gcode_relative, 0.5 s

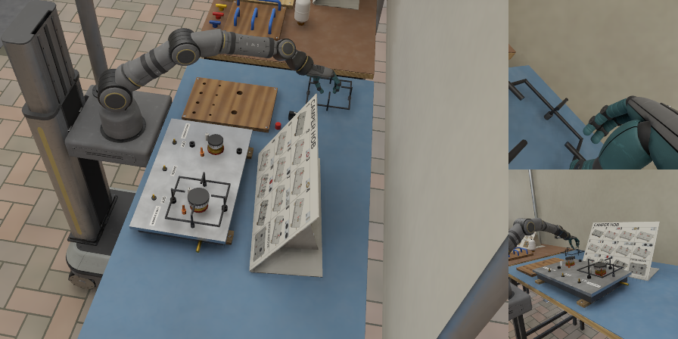R 713 206 59, 31 0 -95, 95 0 31, 30, tips 13 18 105, 20 60 105, 5 61 105. Base. Camera 669 -1190 1229, -9 65 -76, 99 17 3

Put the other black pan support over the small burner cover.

G91 G1 X6.5 Y0.4 Z-24.0 A0.0 B0.0 C0.0 S29.5
